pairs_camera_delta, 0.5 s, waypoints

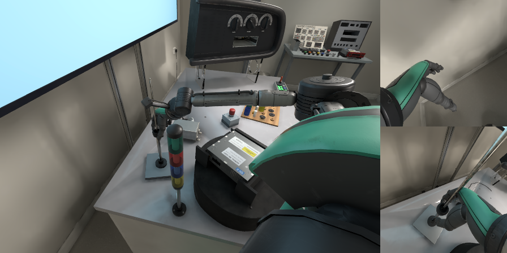R -126 23 659, -29 81 50, -38 -58 72, 42, tips 15 19 124, 23 75 125, 6 76 125, -10 40 66, -21 40 59. L -509 319 326, -2 78 63, 97 16 -17, 96, tips 15 12 123, 21 -106 124, 4 -106 125, -13 -107 122, -28 -104 102. Base. Head -42 38. Camera 1413, 2 -77 -64

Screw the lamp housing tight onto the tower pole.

R: position x=+0 y=-3 z=+3 rotation rx=+0.8 ry=-32.6 rz=-25.5 grip=-1 thumb thumb_x=+0 thumb_y=+0 thumb_z=+0 index index_x=+0 index_y=-1 index_z=+1 middle middle_x=+0 middle_y=-1 middle_z=+0 little little_x=-1 little_y=+0 little_z=-1 | L: position x=+0 y=+1 z=+0 | base forward=+0 left=+0 turn_left=+0.0
